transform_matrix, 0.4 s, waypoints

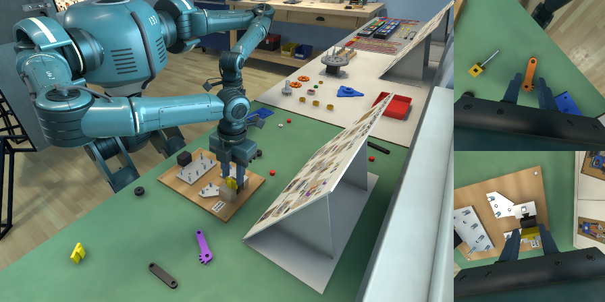R 495 -56 889, 0 0 -100, 100 1 0, 35. L 301 200 871, 0 0 -100, -50 87 0, 30. Base. Camera 796 -446 1352, -50 61 -61, 79 62 -2
right matrix: -0.008 1.000 -0.001 0.495 1.000 0.008 -0.002 -0.056 -0.002 -0.001 -1.000 0.889; gripper: 0.035
left matrix: -0.867 -0.498 0.002 0.301 -0.498 0.867 -0.001 0.200 -0.001 -0.002 -1.000 0.871; gripper: 0.030
base: 0.000 0.000 0.000

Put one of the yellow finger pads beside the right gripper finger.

right matrix: -0.008 1.000 -0.001 0.495 1.000 0.008 -0.002 -0.056 -0.002 -0.001 -1.000 0.879; gripper: 0.022
left matrix: -0.866 -0.499 0.001 0.301 -0.499 0.866 -0.002 0.200 0.000 -0.002 -1.000 0.872
base: -0.001 0.000 0.000
